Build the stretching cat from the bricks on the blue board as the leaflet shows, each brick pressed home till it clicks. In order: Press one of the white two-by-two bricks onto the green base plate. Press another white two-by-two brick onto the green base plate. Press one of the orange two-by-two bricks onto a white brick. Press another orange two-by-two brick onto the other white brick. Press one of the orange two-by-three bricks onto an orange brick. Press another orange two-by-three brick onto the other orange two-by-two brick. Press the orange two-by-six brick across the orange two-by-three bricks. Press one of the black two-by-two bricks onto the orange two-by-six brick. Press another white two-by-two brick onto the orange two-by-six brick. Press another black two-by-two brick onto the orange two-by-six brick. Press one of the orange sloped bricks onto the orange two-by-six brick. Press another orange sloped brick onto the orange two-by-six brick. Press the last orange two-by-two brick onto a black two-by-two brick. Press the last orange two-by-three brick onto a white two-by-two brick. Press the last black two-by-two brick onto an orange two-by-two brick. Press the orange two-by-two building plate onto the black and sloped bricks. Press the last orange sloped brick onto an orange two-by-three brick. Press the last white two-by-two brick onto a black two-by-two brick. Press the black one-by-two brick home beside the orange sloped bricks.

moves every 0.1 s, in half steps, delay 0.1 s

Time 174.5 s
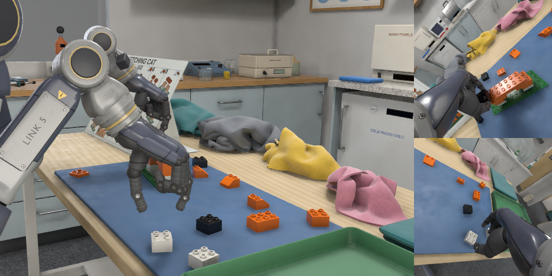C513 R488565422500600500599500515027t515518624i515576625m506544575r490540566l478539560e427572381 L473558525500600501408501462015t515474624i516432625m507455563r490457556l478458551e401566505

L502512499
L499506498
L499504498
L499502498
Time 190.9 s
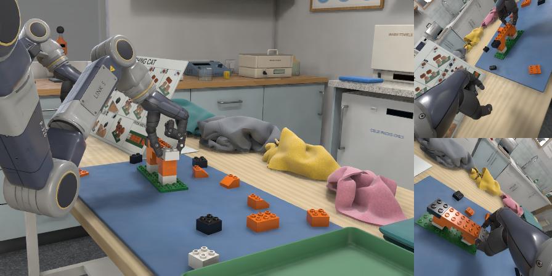C513 R485563499503600502592497540015t515526624i515567625m506545563r490543556l478542551e440561429 L422555557501600500400501500025t515481624i515425625m506456574r490460566l479461559e372562519

R499508498
hold
R499506498
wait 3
R499500498500500500500
hold
hold
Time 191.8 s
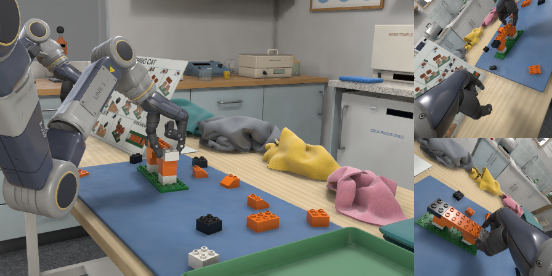C513 R485563499503600502592497540015t515526624i515567625m506545563r490543556l478542551e440561429 L422555557501600500400501500025t515481624i515425625m506456574r490460566l479461559e372562519

R499500498
R499498498
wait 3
Rt501508499i501492499
Rt500502500i500498500
Rt500499500i500501500
Rt500498500i500502500
Rt500497500i500503500
Rt500497500i500503500
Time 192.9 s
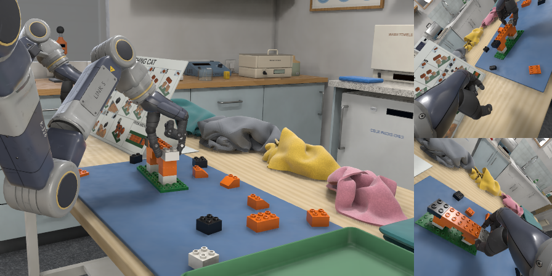C513 R485563499503600502592497540017t514524624i515569625m506545563r490543556l478542551e440561429 L422555557501600500400501500025t515481624i515425625m506456574r490460566l479461559e372562519

Ri500503500m500500502r500499501l500499501
Rt500498500i500503500m500499506r500500503
Rt501498500m500498507r500499504l501498505
Rm500499507r500498507l500499504
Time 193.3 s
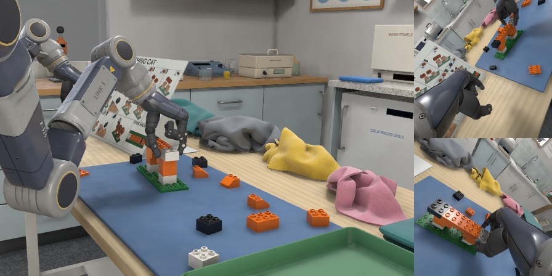C513 R485563499503600502592497540022t514521624i515573625m506544565r490542557l478541551e440561429 L422555557501600500400501500025t515481624i515425625m506456574r490460566l479461559e372562519

Rm500500505l501499506
Rm500501504r500499505
Rr500500502l501499503
Rr500500501
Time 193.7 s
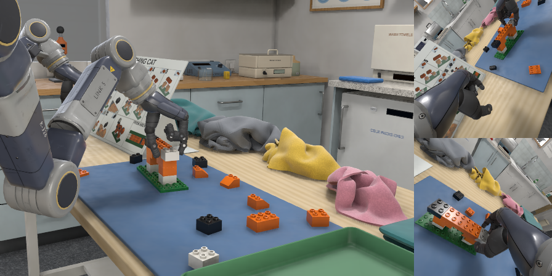C513 R485563499503600502592497540024t515520624i515574625m506543572r490540564l479540557e440561429 L422555557501600500400501500025t515481624i515425625m506456574r490460566l479461559e372562519

Rr500500501l500500501
hold
R500488496
R502476490
R507466473498496501500
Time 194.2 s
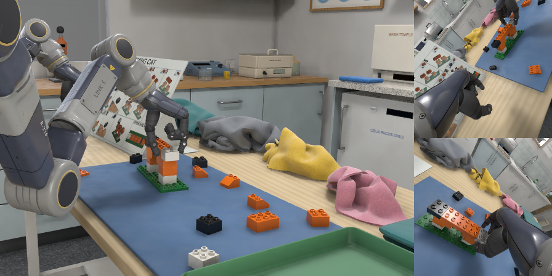C513 R485563499503600502592497540024t515520624i515574625m506544574r490540566l479539560e440561430 L422555557501600500400501500025t515481624i515425625m506456574r490460566l479461559e372562519

R515466451498494501500
R525480428501490502500 L500498496
R531494412501488502500
R534498404498486501500
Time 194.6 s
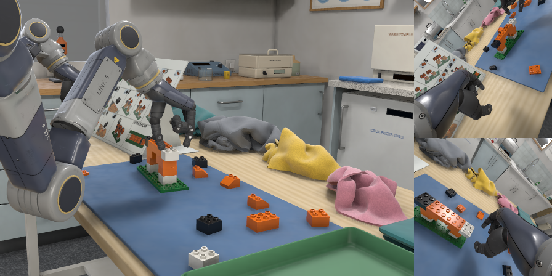C513 R489557487502600501589498545024t515519624i515574625m506544574r490540566l479539560e442562428 L422555557501600500400501500025t515481624i515425625m506456574r490460566l479461559e372562519

R533498406498486501500
R532498411499488503500
R531498414499488503500t500499500i500501500
R531500414498486501500
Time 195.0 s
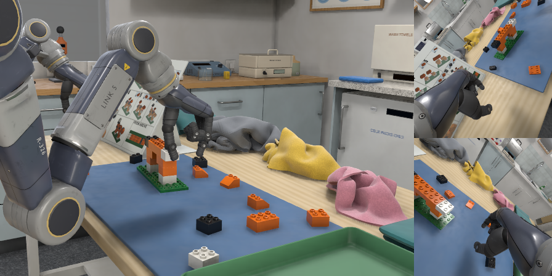C513 R497556467501600501584499554024t515519624i515574625m506544574r490540566l479539560e444567418 L422555557501600500400501500025t515481624i515425625m506456574r490460566l479461559e372562519

R530502414498486501500
R527504413498486501500
R526510416500488500500
R521532434501492502500
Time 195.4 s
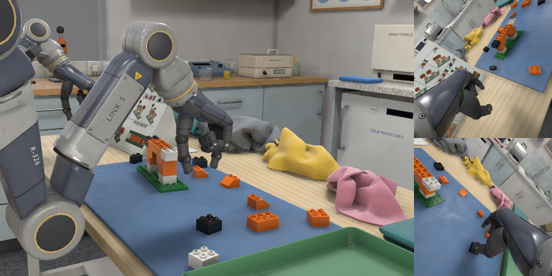C513 R503557448500600500578500563025t515519624i515575625m506544574r490540566l479539560e446569412 L422555557501600500400501500025t515481624i515425625m506456574r490460566l479461559e372562519

R515552456499494503500
R510558478
R503554492
R499542498
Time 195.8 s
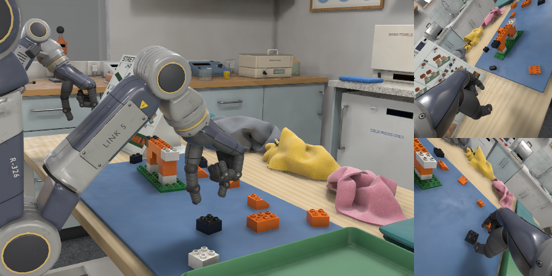C513 R506568440499600500575501566026t515519624i515575625m506544574r490540566l479539560e441571403 L422555557501600500400501500025t515481624i515425625m506456574r490460566l479461559e372562519

R499530498
R500518500
R500510500
R499504498
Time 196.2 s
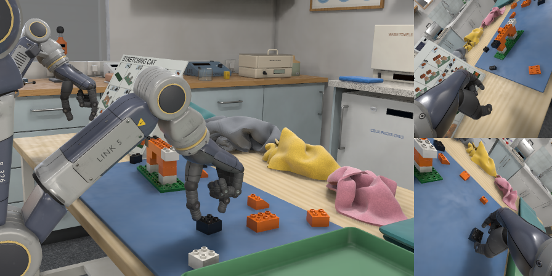C513 R507574440499600500576501566026t515519624i515575625m506544574r490540566l479539560e436573397 L422555557501600500400501500025t515481624i515425625m506456574r490460566l479461559e372562519

hold
hold
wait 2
R499506498
R499510498501500497500
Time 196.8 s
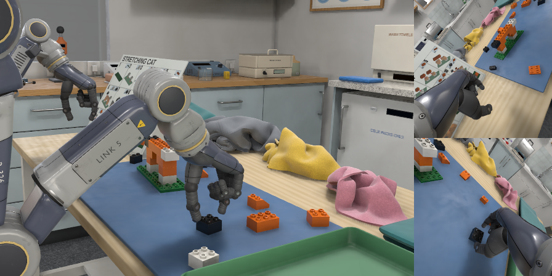C513 R506574440499600500576501566026t515519624i515575625m506544574r490540566l479539560e436573397 L422555557501600500400501500025t515481624i515425625m506456574r490460566l479461559e372562519

R499514498501498497500
R497516499
R497514499
R497510499
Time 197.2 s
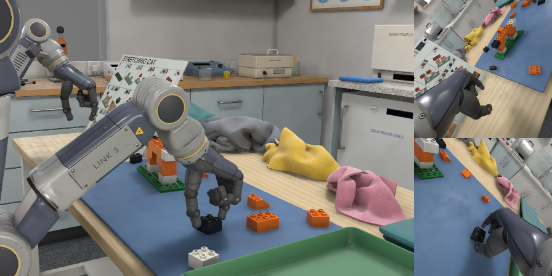C513 R506578440500600500575500566026t515519624i515575625m506544574r490540566l479539560e434573394 L422555557501600500400501500025t515481624i515425625m506456574r490460566l479461559e372562519

hold
hold
hold
Rt500508500i500491500
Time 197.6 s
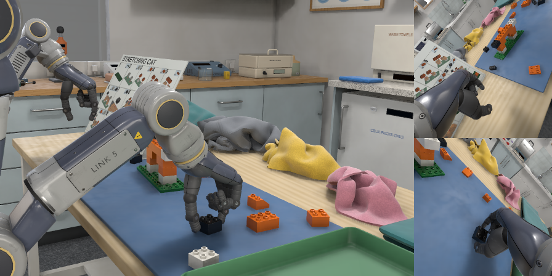C513 R506579440500600500575500566026t515519624i515575625m506544574r490540566l479539560e433573393 L422555557501600500400501500025t515481624i515425625m506456574r490460566l479461559e372562519

Rt500512500i501488500
Rt500511500i501487500
Rt500499500i500498499
Rt501503499i501494498m500500499r500500499l500500499
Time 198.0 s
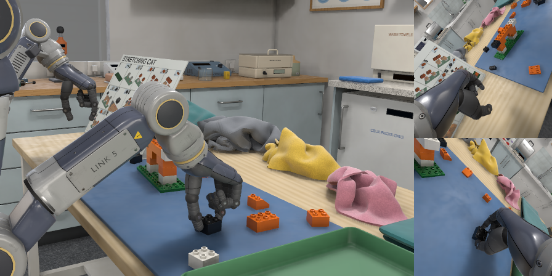C513 R506579440500600500575500566015t515525625i515568627m506544574r490540566l479539560e433573393 L422555557501600500400501500025t515481624i515425625m506456574r490460566l479461559e372562519

Rt501507498i501491497m500500497r500500497l500500497
Rt501509498i501492498l501500497
Rt501510498i501491498m500500497r500500497
Rm500500497r500500497l501501498
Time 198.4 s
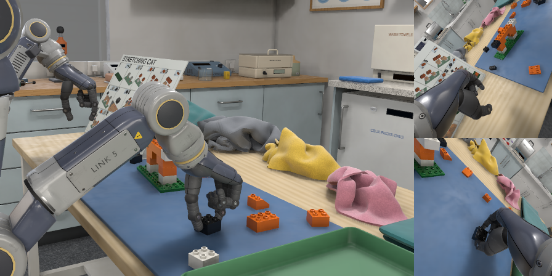C513 R506579440500600500575500566016t515525624i515567625m507544571r490540563l479539557e433573393 L422555557501600500400501500025t515481624i515425625m506456574r490460566l479461559e372562519

Rm500500497r500500497l500500498
Rt500509498m500500497r500500497l500500498
R499492498m500500497r500500497l500500498
R499476498
